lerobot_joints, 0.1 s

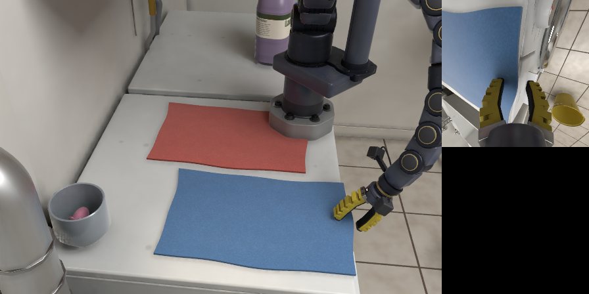R joints -47 20 -34 22 22 14 40, 169 302 7, 33 -34 -88, -63 62 -48, 38. Camera 766 636 671, -49 -62 -61, -78 62 0
{"j1.pos": -46.7, "j2.pos": 19.9, "j3.pos": -34.4, "j4.pos": 22.0, "j5.pos": 22.0, "j6.pos": 14.4, "j7.pos": 40.5, "grip.pos": 43}

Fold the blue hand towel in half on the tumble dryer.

{"j1.pos": -44.3, "j2.pos": 21.8, "j3.pos": -35.2, "j4.pos": 19.2, "j5.pos": 7.9, "j6.pos": 18.6, "j7.pos": 54.4, "grip.pos": 41}
